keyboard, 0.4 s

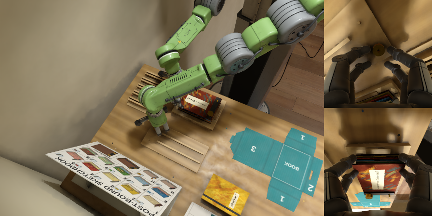R 7 963 548, 22 97 -12, 48 0 88, 84, tips 18 -50 147, 18 50 147, -18 56 146, -18 -53 146. L -106 1000 421, 0 100 0, -44 0 90, 32, tips 18 25 146, 18 -23 146, -18 -22 146, -18 23 146. Base. Camera 1014, -8 89 45, 100 9 0

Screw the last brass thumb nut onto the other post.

L> d1 r2 z3 thumb 0 -1 -1
